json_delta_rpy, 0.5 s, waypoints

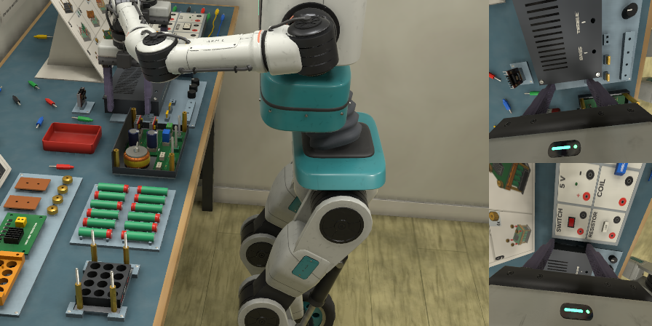R 437 -343 51, 0 -2 -100, -100 6 0, 81. L 453 -109 35, 0 2 -100, -100 6 0, 80. Base. Camera 178 1660 984, -1 -85 -53, -100 -1 4

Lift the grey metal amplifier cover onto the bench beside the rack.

{"right": {"position": {"x": -0.6, "y": -0.5, "z": 1.2}, "rotation": {"roll": 1.1, "pitch": 0.0, "yaw": 0.5}, "grip": 0.32}, "left": {"position": {"x": -0.2, "y": 1.5, "z": 2.6}, "rotation": {"roll": -1.0, "pitch": -0.1, "yaw": 0.7}}}
